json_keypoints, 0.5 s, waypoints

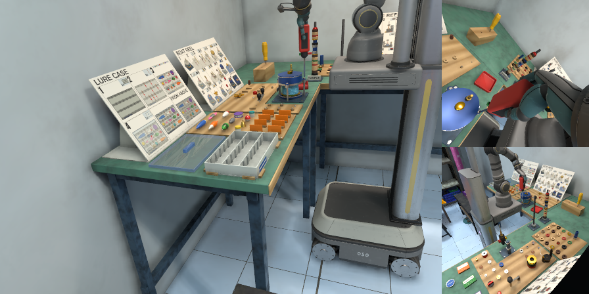R 297 32 1058, -4 0 -100, -1 -100 0, 35, tips 5 13 104, 19 59 105, 4 63 106. Base. Camera 59 1432 1223, 40 -82 -42, -91 -39 -11
{"arm": {"points": [301.5, 32.6, 1178.0, 297.3, 59.8, 1057.9, 296.9, 4.4, 1058.2], "thumb": [5.0, 13.2, 103.5], "index": [19.0, 59.2, 105.0], "middle": [4.2, 63.3, 106.0]}, "base": [0.0, 0.0, 0.000]}

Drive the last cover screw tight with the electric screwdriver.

{"arm": {"points": [301.3, 32.4, 1174.9, 296.9, 52.2, 1054.9, 296.6, 11.6, 1055.1], "thumb": [14.6, 51.5, 90.3], "index": [16.5, 36.4, 96.1], "middle": [4.2, 49.0, 101.8]}, "base": [0.1, 0.0, 0.000]}
